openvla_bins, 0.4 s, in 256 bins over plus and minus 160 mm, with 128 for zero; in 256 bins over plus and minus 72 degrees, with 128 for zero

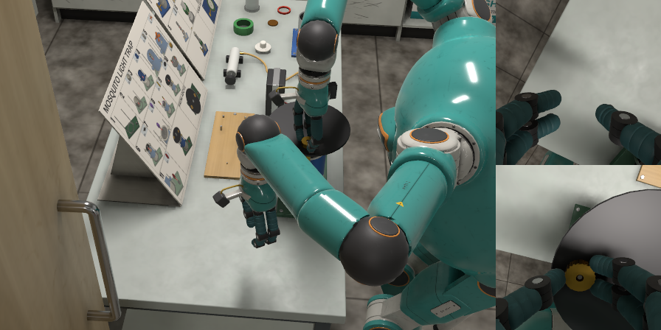R 122 -52 1387, -1 72 69, -23 -68 70, 20, tips 0 -19 145, 12 18 147, -12 17 147. L 16 122 1300, -1 72 69, -40 -64 66, 30, tips 0 24 145, 12 -23 146, -12 -23 146. Base. Camera 1140, 1 -72 -69

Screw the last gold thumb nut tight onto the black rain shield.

129 128 129 129 67 69 65 128 124 128 128 133 128 128 133 128 128 128 128 128 128 128 60 128 128 128 128 128 128 128 128 128 128 128 128
